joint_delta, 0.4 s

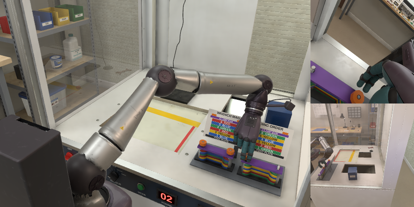R joints 15 60 -50 51 12 106 126, 455 -369 94, 0 0 -100, -100 1 0, 30, tips 11 25 124, 23 71 125, 6 69 124, -10 41 58, -22 41 53. Torso joints 605. Base. Camera -337 -417 693, 78 40 -49, 46 -89 1

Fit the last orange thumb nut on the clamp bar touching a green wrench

R404426491608437431424503t504498500i500500500m501503501r500499507l501499505
